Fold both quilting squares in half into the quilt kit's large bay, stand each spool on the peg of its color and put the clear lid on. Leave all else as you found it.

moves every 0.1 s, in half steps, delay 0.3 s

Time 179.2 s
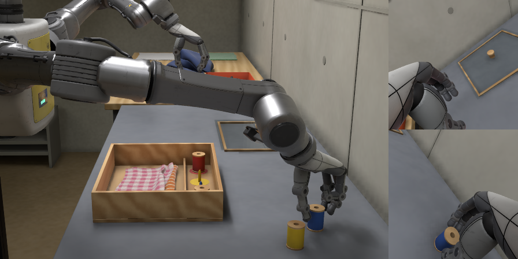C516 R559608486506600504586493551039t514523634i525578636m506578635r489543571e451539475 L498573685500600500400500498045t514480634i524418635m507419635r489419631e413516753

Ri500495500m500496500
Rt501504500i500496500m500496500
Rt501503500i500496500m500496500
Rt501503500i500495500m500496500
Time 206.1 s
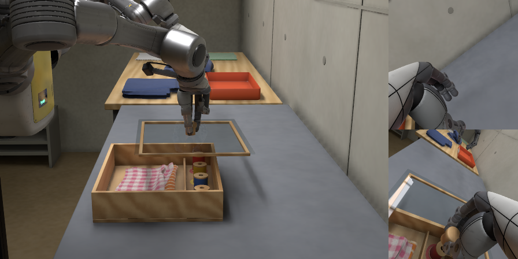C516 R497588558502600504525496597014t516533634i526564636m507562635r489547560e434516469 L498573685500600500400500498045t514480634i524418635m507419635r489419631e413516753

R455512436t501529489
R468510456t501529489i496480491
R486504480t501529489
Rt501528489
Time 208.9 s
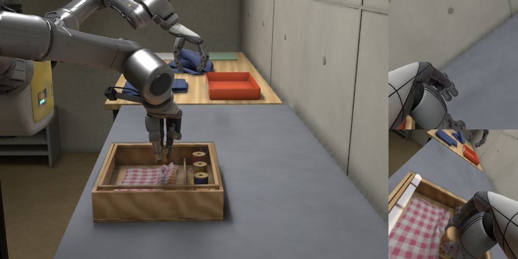C516 R482596534502600505525495597014t516532634i525564636m506562635r489547560e410519459 L498573685500600500400500498045t514480634i524418635m507419635r489419631e414516753

Rt500529489
Rt500528489
Rt499528489
Rt499528489
Rt499522493i497484494m500493497
R497500500t499508498i499494498m500498499
Rt500499500i500501500m500501500
hold
Rt500499500m500501500
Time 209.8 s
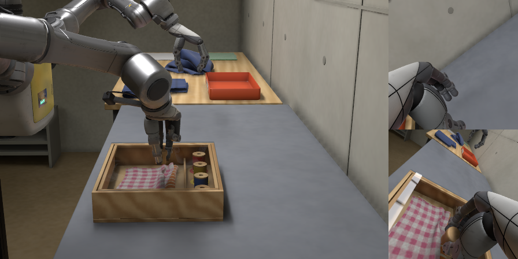C516 R482597534503600506525493597015t516532634i525564636m506562635r489547560e409519459 L498573685500600500400500498045t514480634i524418635m507419635r489419631e414516753

R497500500i499500500m500501500
Rt500498500i499502500m500503500
Rt499494500i500509499m500509500r500499503
Rt499491500i500513499m501515500r500497506
Rt499493500i500509499m501511500r500497507
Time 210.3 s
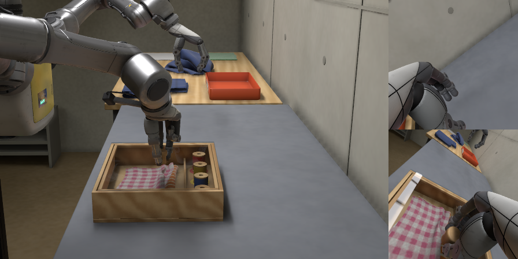C516 R482597534503600506525493597019t515530634i525567636m506565635r489547560e409519459 L498573685500600500400500498045t514480634i524418635m507419635r489419631e414516753

Rt499495500i500503500m501504500r500498507
hold
R497494500r500500503
R497468500
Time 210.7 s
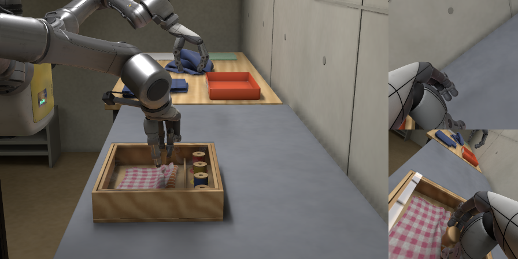C516 R482597534503600506525493597039t514523634i525578635m507578635r489544567e409519459 L498573685500600500400500498045t514480634i524418635m507419635r489419631e414516753

R494438500t500501500i500499500r500500501
R484424501t500503500
R473422501t501504500
R463422499
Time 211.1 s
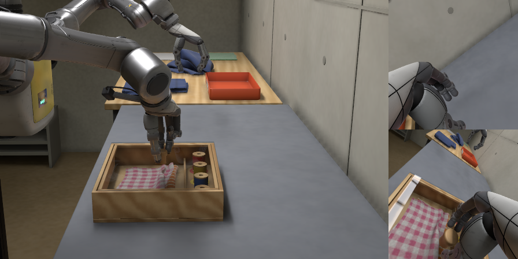C516 R481592533503600506525493597040t514521634i525577635m507577635r489543571e408519459 L498573685500600500400500498045t514480634i524418635m507419635r489419631e414516753

R458426499
R469454499
R487484501
hold
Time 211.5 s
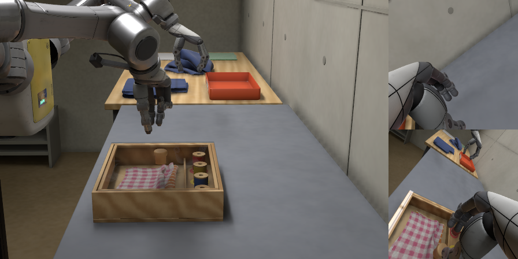C516 R475576533504600506525493596036t514525634i525576635m507577635r489543571e399517458 L498573685500600500400500498045t514480634i524418635m507419635r489419631e414516753

hold
hold
hold
hold
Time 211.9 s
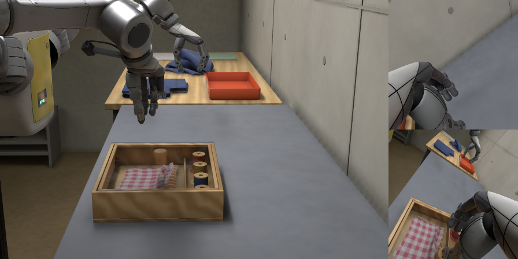C516 R473572533503600506525493597036t514525634i525576635m507577635r489543571e395516458 L498573685500600500400500498045t514480634i524418635m507419635r489419631e414516753

hold
hold
hold
hold
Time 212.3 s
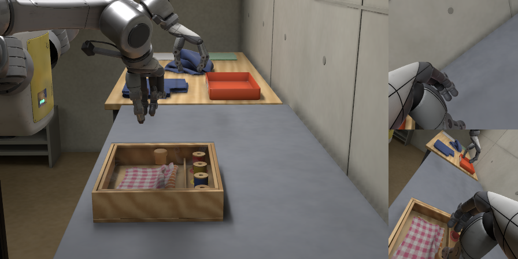C516 R473572533503600506525493597036t514525634i525576635m507577635r489543571e395516458 L498573685500600500400500498045t514480634i524418635m507419635r489419631e414516753

hold
hold
hold
hold
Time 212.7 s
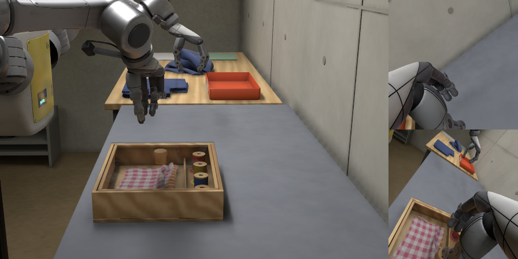C516 R473572533503600506525493597036t514525634i525576635m507577635r489543571e395516458 L498573685500600500400500498045t514480634i524418635m507419635r489419631e414516753

hold
hold
hold
hold
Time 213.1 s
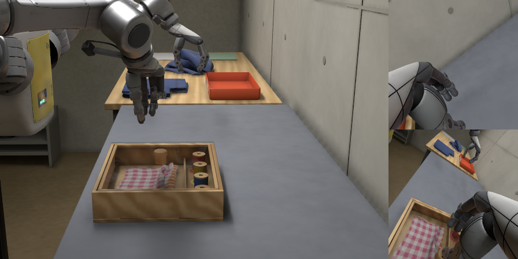C516 R473572533503600506525493597036t514525634i525576635m507577635r489543571e395516458 L498573685500600500400500498045t514480634i524418635m507419635r489419631e414516753

done
